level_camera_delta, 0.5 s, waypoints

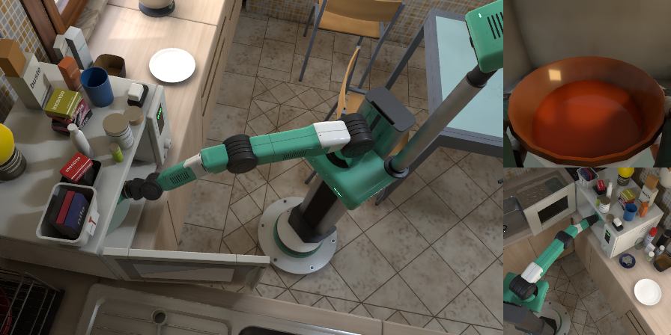R -443 1258 528, -96 29 -5, -5 0 100, 126, tips 18 -72 146, 18 71 146, -18 65 147, -18 -64 148. Camera 1368, 9 88 46, 100 -10 0

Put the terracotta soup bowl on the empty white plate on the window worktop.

R501495500500500500486t500520505i500465506m500461502r500541501
